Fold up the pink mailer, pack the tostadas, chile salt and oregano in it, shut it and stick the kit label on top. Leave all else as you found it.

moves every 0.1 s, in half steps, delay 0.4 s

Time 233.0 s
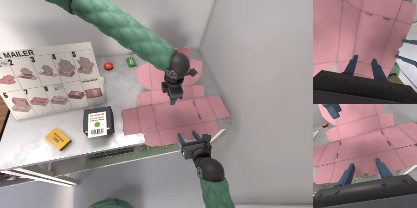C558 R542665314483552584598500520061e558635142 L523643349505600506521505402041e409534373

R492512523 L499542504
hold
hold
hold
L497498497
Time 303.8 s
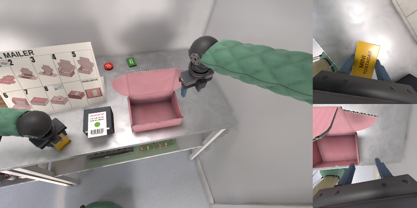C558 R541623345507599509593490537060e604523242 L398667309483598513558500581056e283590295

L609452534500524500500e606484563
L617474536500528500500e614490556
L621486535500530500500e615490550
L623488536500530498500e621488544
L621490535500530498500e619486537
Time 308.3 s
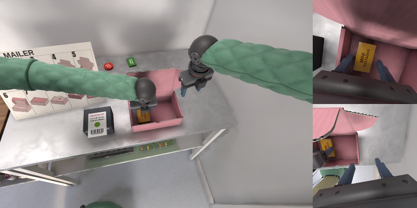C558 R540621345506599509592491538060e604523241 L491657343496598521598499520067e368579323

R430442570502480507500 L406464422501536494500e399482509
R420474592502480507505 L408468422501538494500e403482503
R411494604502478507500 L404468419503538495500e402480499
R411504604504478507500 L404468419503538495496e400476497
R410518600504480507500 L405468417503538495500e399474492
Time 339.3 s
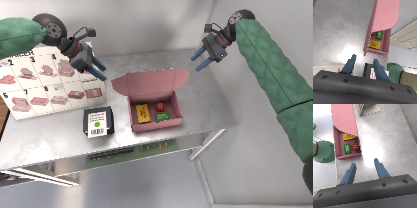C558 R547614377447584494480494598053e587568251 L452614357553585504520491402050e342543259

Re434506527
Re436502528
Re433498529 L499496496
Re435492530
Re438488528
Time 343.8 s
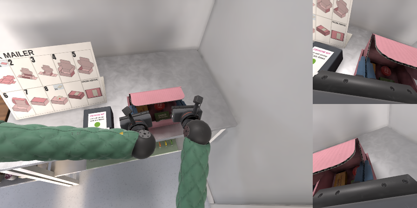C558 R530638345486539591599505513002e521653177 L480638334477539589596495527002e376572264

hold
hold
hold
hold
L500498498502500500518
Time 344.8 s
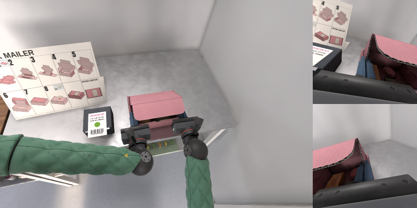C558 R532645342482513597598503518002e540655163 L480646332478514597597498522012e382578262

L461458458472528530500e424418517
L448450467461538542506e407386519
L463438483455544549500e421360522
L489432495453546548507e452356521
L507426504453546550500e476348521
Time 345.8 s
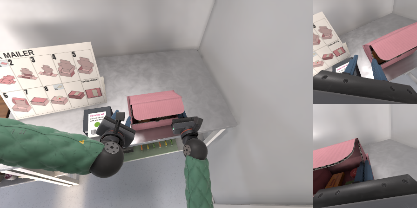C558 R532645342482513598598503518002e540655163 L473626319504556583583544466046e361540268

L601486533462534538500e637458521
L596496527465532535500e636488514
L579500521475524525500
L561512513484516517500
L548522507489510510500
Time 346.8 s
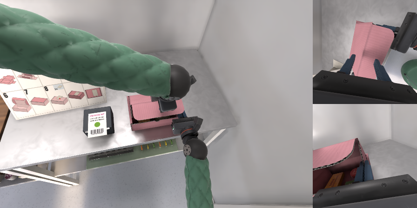C558 R532645343482512597598503518002e540655163 L508620332494592538523539411055e404510276

R500490492 L493516504
R500496475 L494508501
R505490462
R509490455500496500484
R513494472495480497500e585488498 L499498496
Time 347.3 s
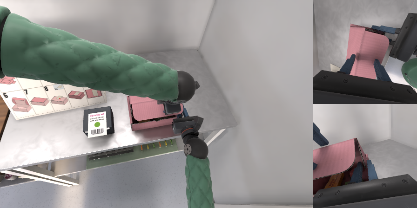C558 R532645343482513597598503518016e540655163 L513629334493593536519537409055e412516276

R519498498491466494500e630470531 L499500496
R522500511488458491500e635460553 L500504498
R514508518491468494500e590466554 L499504498
R499514529497482497500e538480554 L497504495
R490518524 L495504495
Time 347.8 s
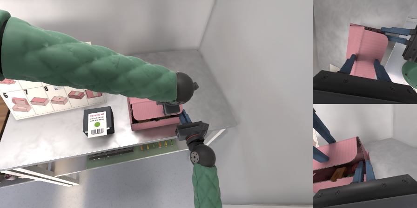C558 R534644335473516595596502527000e548655157 L513630334493593536519537409055e412517276

R493514511 L495504495
R496508499
hold
hold
R499510498 L495502503
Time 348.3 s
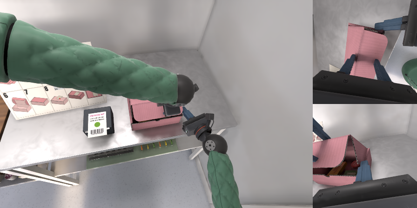C558 R537649341457522588590500544000e566649166 L513632334493593536519537409055e412518276

R499514498 L494506509500502500500
R499516498 L493516513
L493522513
L495526513
L494524515
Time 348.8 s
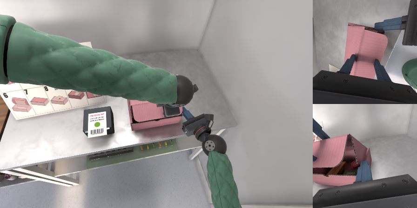C558 R537649341457520588590500544000e566649167 L513632334493593536519537409055e412519276

L495518513
L495510513
L496504507
hold
hold
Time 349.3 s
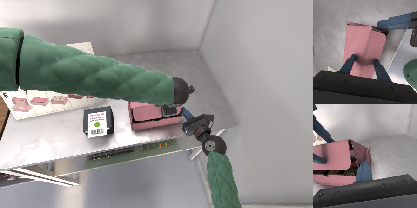C558 R537649341457519588590500544000e566649167 L512638337493593536519537409055e413524276

L500504500e517508498
L500512498e517514498
R498516500 L501518496
L499526494500498500510
L499524496496498499500
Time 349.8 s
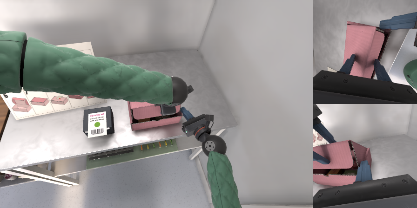C558 R537649341457519588590500544000e567649167 L511639338493593536519537409056e413526276

L499526494492500498520
L501520488484502496500
R498514500 L503516480477500494510
R498502500493500494500 L504514476470500495500
R502488500492496492500 L503512480470500495503e503542495
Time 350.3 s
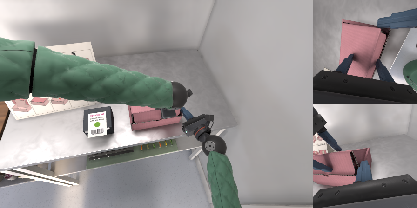C558 R537649341457519588590501544000e567649167 L512645337493594535520535409075e415529276

R508474502491490486500 L503510480473500493500e507542496
R515464499491486479514 L502508484475500494500e508544494
R520464494488480472507 L499506487479500495500e510542492
R523470491485474468500 L498508491484500496500
R523474491483470467500 L497506495490500498500
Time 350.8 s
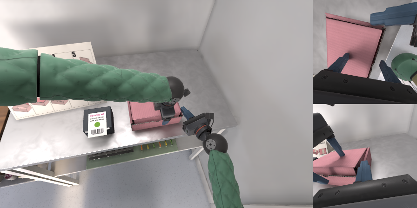C558 R537648342455524586589499546000e567648168 L513650334497599514520514403090e413536275

R522478495481470467506 L497510495
R514480503481470467500e558442576
R502480511482470465500 L497504495
R489482518482470465500 L491486494500500500500
R482482524481470467505 L480466489504500501494
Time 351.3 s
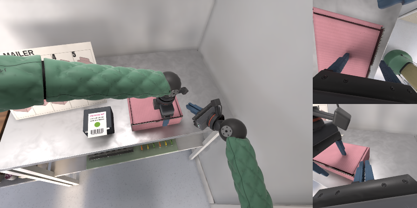C558 R543641341448546572575484564004e586638176 L513652333500600500521500402090e413542275

R475480527481470467500 L451450480514500503500e455454506
R474480525484470465500 L420448464526500504486e430428508
R474478525484470465500 L390458453537500507500
R474482525483472467506 L378472442543500508491
R469482527483472467500 L376482435549500510500
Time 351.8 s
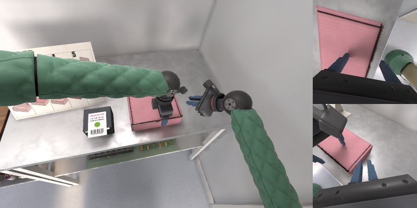C558 R542638346450571549548477584015e598623195 L511648332500600503521503402090e410539275

R463488524483472467500 L381492430553500513490
R457492525483474467500 L386504425556500514500
R451494525483474467505 L387510421561500513489e438550491
R447496524485474470500 L390518428563500513500e410622480
R443494523485474470500 L388526436565500513494e390672463
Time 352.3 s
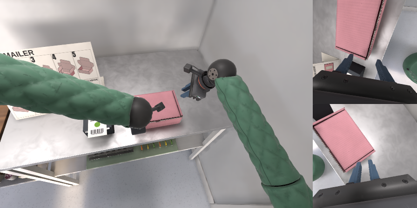C558 R535634353465590525517480596021e595608218 L482640318493591540519541411058e386518275

R441496523485474468500 L403532460557498510500e408666455
R446496520487476470500 L428534485543498508500e440626459
R467496510490484481500 L460524495527500507500e470582472
R493496502496494493500 L488508497e492532490
hold
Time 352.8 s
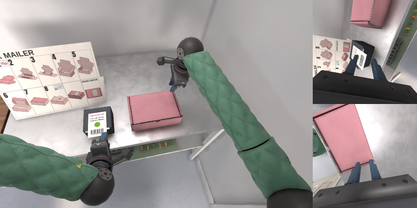C558 R521633360488599506490493599026e581596239 L454645300484557581512582444040e364535270

hold
R501498496
L498500500
hold
R497496495 L498500500
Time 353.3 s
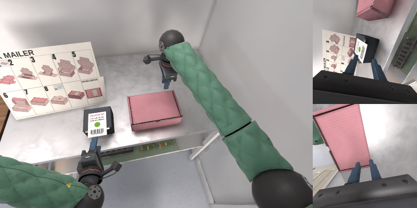C558 R516633362500600500480500598026e572589248 L447649299482543589509590458040e356552264

hold
hold
hold
L497500512e490518491
L494502525e478532482
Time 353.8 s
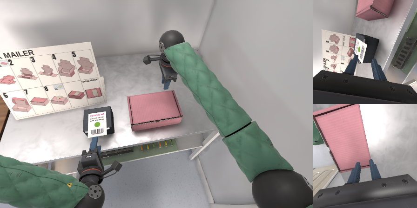C558 R515633362500600500480500598026e572589248 L447649299482543589509590458040e356552264

L489506536e481526485
L488508540500500500496e493510494
L491508539e502502500
L494506532e504502501
L498502518e506502501
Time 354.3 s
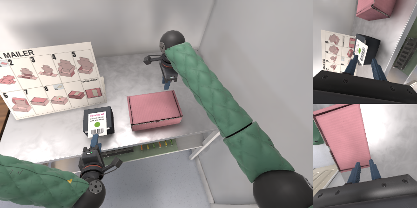C558 R516633362500600500480500598026e572590248 L447650303482543589509590458040e353555262

hold
hold
L499498496500502500464
hold
hold
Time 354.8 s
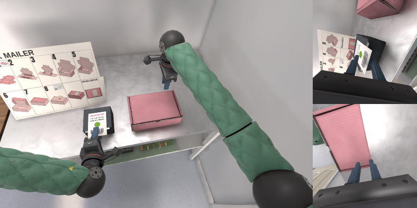C558 R516633362500600500480500598026e572589248 L445652311482543589509590458036e352555261

L500502500500500500500
L501510496
L502500492
L503486486
L513462480e501480506
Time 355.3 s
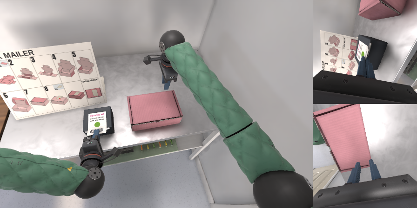C558 R516633362500600500480500598026e572589248 L445650311482541590508591460000e352554261

L526438479e510474511
L542432496e525474516
L559440512e542482520
L575460528e564496524
L587478541e580504525
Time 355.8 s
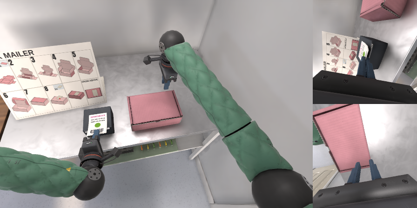C558 R516634362500600499480500598026e572590248 L446646310483542589508591459000e351553262

L594488547e587508525
L597492548e593514522
L598492546e594516519
L596492544e595516515
L597496542e594518510
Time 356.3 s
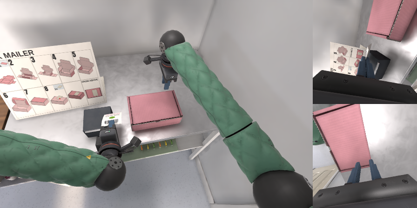C558 R516633362500600500480500598026e572589248 L464635316482542589508591458000e363548267

R497496497 L597502540e599526505
L598508538e605532500
L593510533e601530498
L557506518
L518500504
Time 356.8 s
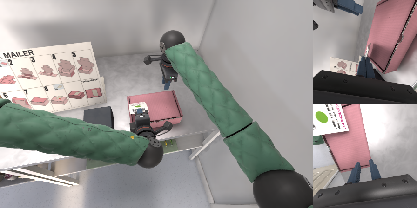C558 R516633362500600500480500598026e572590248 L490634329482542589508591458000e387551272

L496498499
hold
hold
hold
L501496496
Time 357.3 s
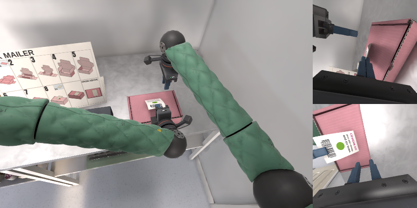C558 R516633362500600500480500598026e572590248 L506636336482542589508591458000e404555272

hold
hold
hold
R480502487e476496505 L494508499
R463512475e473504500 L494522499
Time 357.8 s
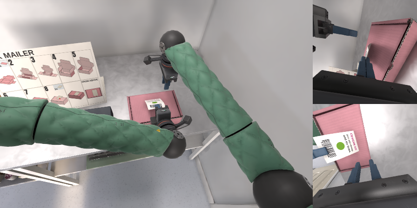C558 R516633362500600500480500598026e572590248 L506636336482542589508591458000e404555272

R449522465 L496536499
R445530462 L497540497
R451540464 L497538497
R466546471 L499528498
R480550481 L498514500
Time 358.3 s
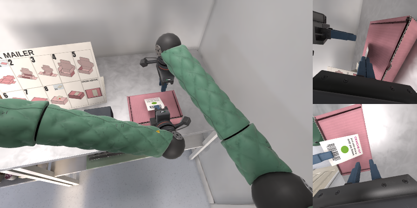C558 R511635359500600500480500598026e571590247 L506640336482542589508591458000e404555272

R490544489
R498538493 L499498498
R499530496 L499498498500498500514
R498516500 L499494496500498500509
L499490494
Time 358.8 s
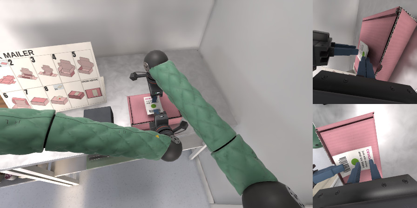C558 R502647352500600500480500598026e568598243 L505648336482542589508591459000e406562270

L501490488
L500488484500500500511e506496501
L496478466e497490503
R499510498 L488466448500500500527e485486505
R499498498 L472456444
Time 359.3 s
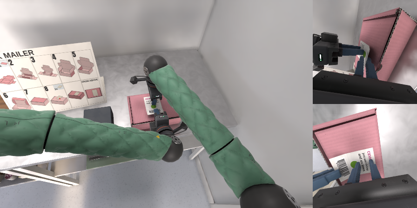C558 R503651352500600500480500598026e567599242 L505647335482542589509591458008e406562270

R499484496 L458454451500500500517
R500468484 L445454454
R501458471 L441452453502500500518e446476503
R506470456 L441450453e446470503
R508488450 L447454456e452476501
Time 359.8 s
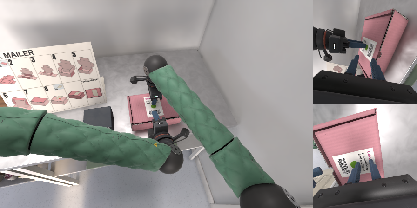C558 R503651352500600500480500598026e567599242 L502640325482543589509590458045e402558271

R508508459 L464470471500498500500
R504524476
R500532492
R497532497
R497520497
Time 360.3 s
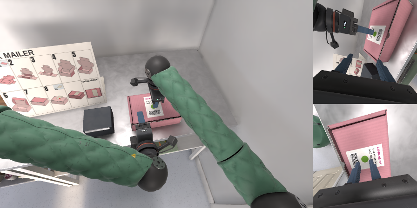C558 R504645343500600500480500598026e574601238 L489629313482542589508591459070e387550272

R497512495
hold
R497508495
R499490496
R501468494498500500508
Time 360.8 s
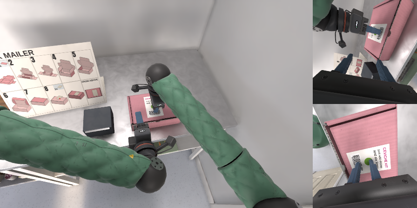C558 R505651342500600500480500598026e575603235 L488629313482542589509591459070e386550272

R515440497
R529424499500500500520
R549428500
R562438500500500500512
R571444503
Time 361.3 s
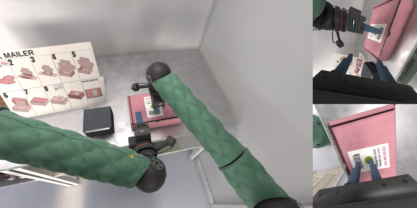C558 R505648342500600500480500598026e575603236 L488629313482542589509591458070e386550272

R575444506500500500512
R575446506
R567450502
R543464500
hold
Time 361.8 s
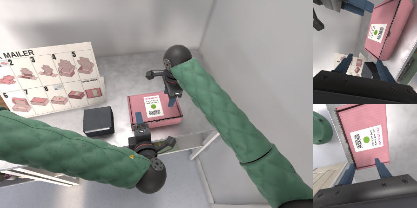C558 R519633342500600500480499598058e585596235 L488629313482542589509591459070e386550272

hold
hold
hold
hold
hold
